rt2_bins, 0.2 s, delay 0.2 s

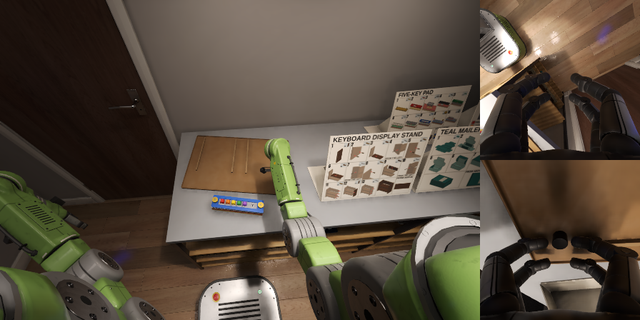R 525 -258 12, -7 -28 -96, 98 -21 -1, 30, tips 18 -23 131, 18 23 131, -18 23 131, -18 -23 131. L 363 535 139, 0 0 -100, 54 84 0, 31, tips 18 23 147, 18 -23 147, -18 -24 146, -18 23 146. Base. Head -6 52. Camera 108 -6 766, 61 -6 -79, -10 -100 0

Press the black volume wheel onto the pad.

0 128 128 128 128 128 128 214 128 134 128 128 124 128 128 124 128 128 132 128 128 128 128 128 128 128 192 128 128 128 128 128 128 128 128 128 128 128 128 128 128 128 128 128
